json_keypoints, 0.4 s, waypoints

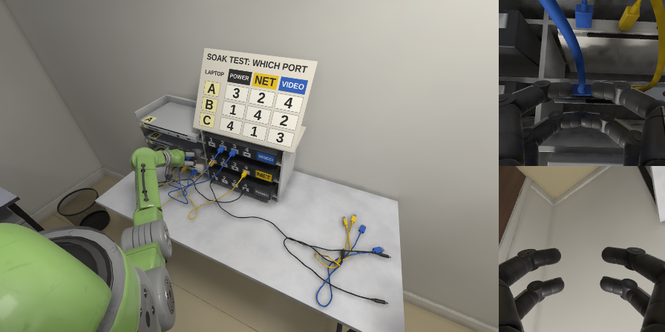R 502 -429 1102, 50 -35 -79, 57 82 0, 40, tips 18 -28 131, 18 28 130, -18 28 131, -18 -28 131. L 678 586 945, 86 -1 -51, 0 100 -1, 14, tips 19 14 130, 18 -16 130, -18 -5 130, -18 5 130. Base. Head 25 41. Camera 108 37 1541, 68 32 -66, 42 -91 0
{"right": {"points": [441.4, -386.4, 1196.6, 484.5, -453.3, 1101.9, 518.9, -404.2, 1101.9], "thumb": [18.4, -28.1, 130.6], "index": [18.4, 27.8, 130.5], "middle": [-18.4, 27.7, 130.8], "ring": [-18.4, -28.0, 130.5]}, "left": {"points": [574.9, 587.0, 1006.9, 677.8, 603.3, 944.9, 677.8, 569.1, 945.4], "thumb": [19.1, 14.4, 130.2], "index": [18.4, -15.8, 130.3], "middle": [-18.4, -5.3, 129.9], "ring": [-18.4, 4.8, 129.6]}, "base": [0.0, 0.0, 0.000], "head": [0.434, 0.721]}

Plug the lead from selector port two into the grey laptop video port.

{"right": {"points": [442.1, -386.4, 1196.2, 485.3, -453.3, 1101.6, 519.6, -404.3, 1101.5], "index": [18.4, 27.9, 130.4], "middle": [-18.4, 27.8, 130.7], "ring": [-18.4, -28.0, 130.4]}, "left": {"points": [585.4, 587.6, 1008.3, 688.5, 597.0, 946.8, 688.5, 576.8, 947.1], "thumb": [18.1, -4.6, 118.2], "index": [18.4, 13.2, 110.3], "middle": [-18.4, 20.7, 108.9], "ring": [-18.4, -21.2, 108.6]}, "base": [-0.1, 0.0, 0.000], "head": [0.433, 0.722]}
